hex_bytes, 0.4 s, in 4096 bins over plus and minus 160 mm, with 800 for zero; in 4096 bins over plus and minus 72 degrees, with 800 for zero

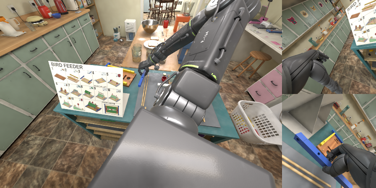R 17 443 525, 2 100 9, -97 0 24, 11, tips 13 25 104, 20 49 105, 7 48 104, -9 36 47, -18 35 43. L -501 368 16, -18 97 18, 68 26 -68, 81, tips 13 10 103, 18 -89 104, 3 -90 105, -11 -90 102, -24 -88 86. Base. Head -60 52. Camera 560, 0 79 61, 100 0 0

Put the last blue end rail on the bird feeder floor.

719ADF88C8007ED876FFF800800800800800800800800800800800800800800800800800800800800800000800800800800800800800800800800800800800800800800800800800800
